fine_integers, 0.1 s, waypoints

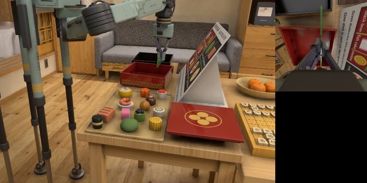R 633 40 867, 0 1 -100, 100 -7 0, 3. Base. Camera 751 -1067 1133, -18 91 -37, 98 21 2
63335,4011,86684,-22928,-21391,-53,309,0,0,0

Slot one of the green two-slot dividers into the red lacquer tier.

61791,-129,86088,-23073,-21236,83,3,5,23,4
